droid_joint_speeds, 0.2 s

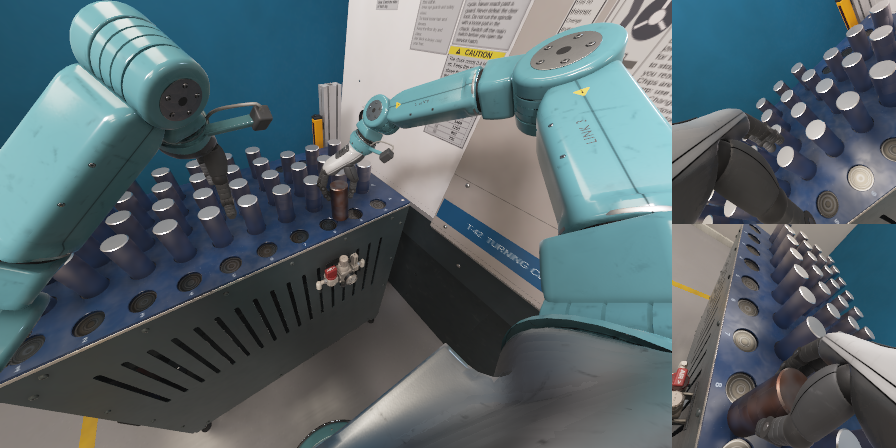R joints -54 133 37 79 -31 44 121, 552 -309 1036, -3 -5 -100, 54 84 -5, 42, tips 16 18 125, 24 75 125, 5 75 126. L joints 86 -3 -54 90 36 -115 64, 507 -39 1170, 0 0 -100, -100 0 0, 96, tips 15 12 123, 21 -106 124, 4 -106 125. Torso joints 344. Camera 127 -43 1404, 62 -37 -69, -52 -86 0

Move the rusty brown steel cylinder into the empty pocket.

[-0.05, -0.16, -0.01, -0.35, 0.06, 0.33, -0.34, 0.72, 0.000, 0.000, 0.000, 0.000, 0.000, 0.000, 0.000, 0.000, 0.000, 0.00, 0.00, 0.00, 0.00, 0.00, 0.00, 0.00, 0.00, 0.000, 0.000, 0.000, 0.000, 0.000, 0.000, 0.000, 0.000, 0.000, 0.000]
